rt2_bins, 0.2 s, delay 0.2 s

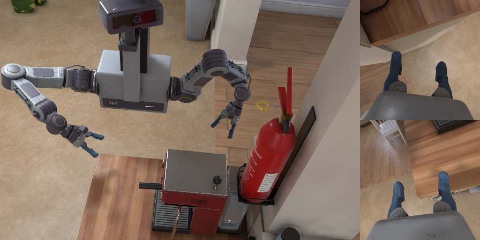R 304 -111 1013, 6 84 -54, 100 -7 -1, 72. L 165 388 1011, 47 -36 -81, -58 -81 2, 72. Base. Camera 1182 159 2200, -66 3 -75, -5 100 8

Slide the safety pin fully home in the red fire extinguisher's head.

0 128 128 145 128 128 128 0 128 128 145 128 128 128 0 128 128 128
